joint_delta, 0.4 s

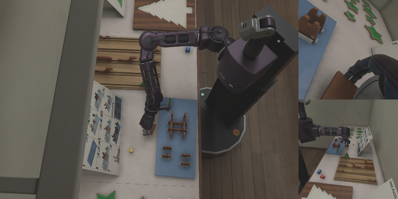R joints 93 39 -124 106 44 -34 65, 512 -85 46, 0 0 -100, 85 52 0, 55, tips 13 6 105, 20 73 105, 5 74 105, -8 36 47, -18 35 43. Torso joints 655. Base. Camera 766 240 1485, -22 -29 -93, -80 60 0

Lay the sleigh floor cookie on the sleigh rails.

R568521513633533449487485t500506500i500496500m500499499r500499501l500499501 B500500500
